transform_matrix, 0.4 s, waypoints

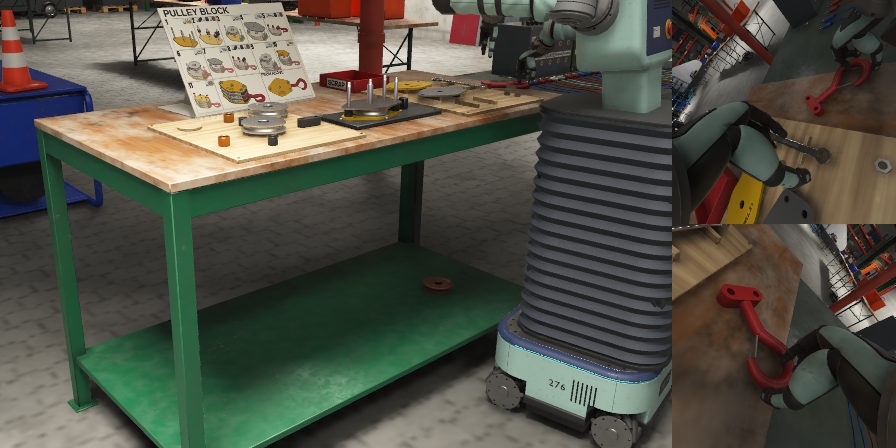R 404 -292 878, 1 0 -100, 91 -41 0, 23, tips 13 15 104, 13 64 106, 5 37 62. L 448 -97 980, -1 1 -100, -73 69 1, 31, tips 13 -9 105, 13 -69 105, 5 -36 62. Base. Camera -564 1888 1248, 58 -73 -35, -78 -63 1
right matrix: 0.411 0.912 0.006 0.404 0.912 -0.411 0.005 -0.292 0.007 0.003 -1.000 0.878; gripper: 0.023; thumb: 0.013 0.015 0.104; index: 0.013 0.064 0.106; middle: 0.005 0.037 0.062
left matrix: -0.688 -0.725 -0.006 0.448 -0.725 0.688 0.006 -0.097 0.000 0.008 -1.000 0.980; gripper: 0.031; thumb: 0.013 -0.009 0.105; index: 0.013 -0.069 0.105; middle: 0.005 -0.036 0.062
base: 0.000 0.000 0.000

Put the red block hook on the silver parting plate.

right matrix: 0.438 0.894 0.093 0.409 0.877 -0.447 0.174 -0.294 0.198 0.005 -0.980 0.897; middle: 0.005 0.036 0.063
left matrix: -0.735 -0.678 0.001 0.467 -0.678 0.735 0.003 -0.186 -0.003 0.002 -1.000 0.966; gripper: 0.021; thumb: 0.013 -0.014 0.104; index: 0.013 -0.063 0.105; middle: 0.005 -0.036 0.061
